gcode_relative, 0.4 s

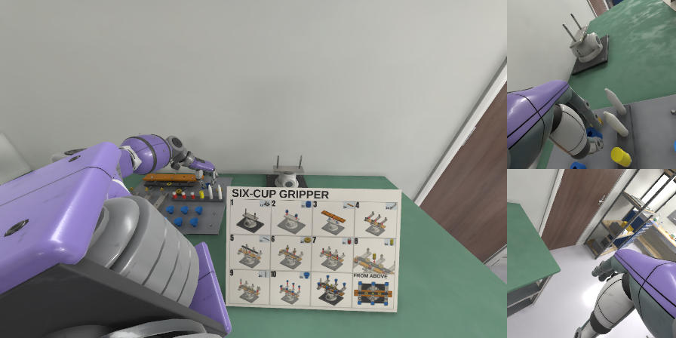R 422 -223 476, 0 0 -100, 100 0 0, 96, tips 15 -12 123, 21 106 124, 4 106 125, -13 107 122. L 221 705 69, 2 0 -100, -100 4 -2, 11, tips 15 -31 124, 24 -54 125, 7 -60 125, -10 -42 56. Base. Head 63 32. Camera 126 80 519, 39 76 -52, 89 -45 0

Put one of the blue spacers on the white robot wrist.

T2 G91 G1 X71.0 Y-21.2 Z28.7 A0.5 B-0.2 C4.5 S0.0
T2 M100 (ring) 0.0 -0.9 -1.0
